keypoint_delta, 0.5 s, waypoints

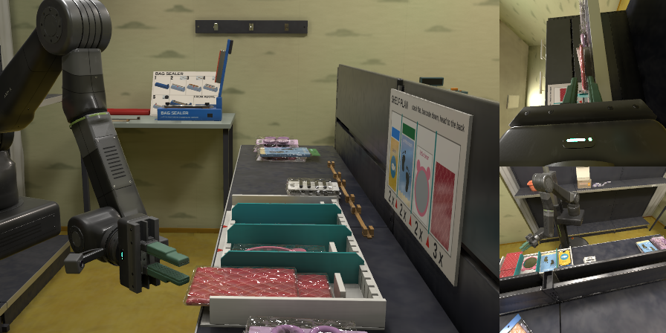R -101 319 746, 74 1 -68, -1 100 0, 18. Base. Camera 342, 0 22 98, 100 0 0

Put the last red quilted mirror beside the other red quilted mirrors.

R469477399562523623555523624 B500500500
